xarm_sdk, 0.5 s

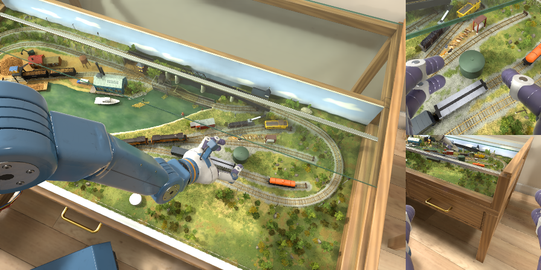R 619 -341 168, 32 92 -22, 94 -30 14, 126, tips 0 -75 146, 12 74 147, -12 74 147. L 709 268 83, 77 21 -60, 26 -97 0, 62, tips 0 40 146, 12 -39 146, -12 -39 146. Camera 539 4 796, 17 43 -89, 93 -38 -1
right.set_servo_cartesian([618.7, -341.0, 167.7, 146.9, -74.7, 104.7])
right.set_gripper_position(850)
right.move_thumb(0.0, -74.9, 145.6)
right.move_index(11.5, 73.6, 146.7)
right.move_middle(-11.5, 73.6, 146.7)
left.set_servo_cartesian([709.0, 267.6, 83.4, -180.0, -53.0, 14.9])
left.set_gripper_position(416)
left.move_thumb(0.0, 39.9, 145.6)
left.move_index(11.5, -38.9, 146.5)
left.move_middle(-11.5, -38.9, 146.5)

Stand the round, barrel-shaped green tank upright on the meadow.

right.set_servo_cartesian([618.8, -341.0, 167.5, 147.0, -74.6, 104.6])
left.set_servo_cartesian([746.9, 277.6, 37.0, -180.0, -53.0, 14.9])
left.set_gripper_position(419)
left.move_thumb(0.0, 40.2, 145.6)
left.move_index(11.5, -39.3, 146.5)
left.move_middle(-11.5, -39.3, 146.5)
